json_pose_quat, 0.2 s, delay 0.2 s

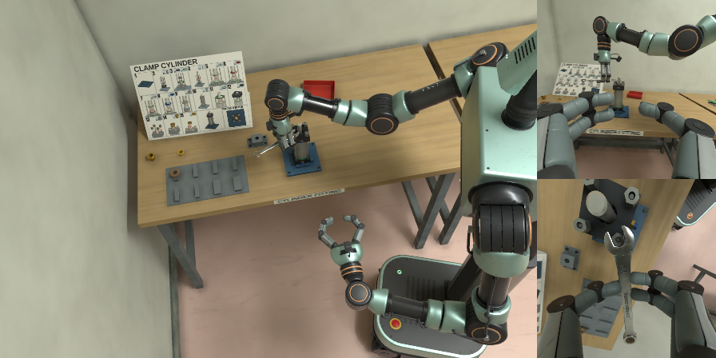R 645 -176 1039, 1 0 -100, -68 73 0, 9, tips 0 -14 129, 12 11 131, -12 11 130. L 422 95 1080, 37 -92 11, -93 -37 0, 29, tips 0 24 129, 12 -23 131, -12 -23 131. Base. Camera 371 761 2317, 19 -52 -84, -97 -21 -9
{"right": {"position": [0.645, -0.176, 1.039], "rotation": [0.004, -0.368, 0.930, 0.000], "gripper": 0.009, "thumb": [0.000, -0.014, 0.129], "index": [0.012, 0.011, 0.131], "middle": [-0.012, 0.011, 0.130]}, "left": {"position": [0.422, 0.095, 1.080], "rotation": [0.418, 0.554, -0.375, 0.615], "gripper": 0.029, "thumb": [0.000, 0.024, 0.129], "index": [0.012, -0.023, 0.131], "middle": [-0.012, -0.023, 0.131]}, "base": [0.000, 0.000, 0.000]}

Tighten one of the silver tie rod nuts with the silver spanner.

{"right": {"position": [0.645, -0.177, 1.034], "rotation": [0.005, -0.367, 0.930, 0.000], "gripper": 0.000, "thumb": [0.000, -0.005, 0.123], "index": [0.012, 0.002, 0.126], "middle": [-0.012, 0.004, 0.126]}, "left": {"rotation": [0.418, 0.553, -0.375, 0.615], "index": [0.012, -0.022, 0.131], "middle": [-0.012, -0.023, 0.130]}}
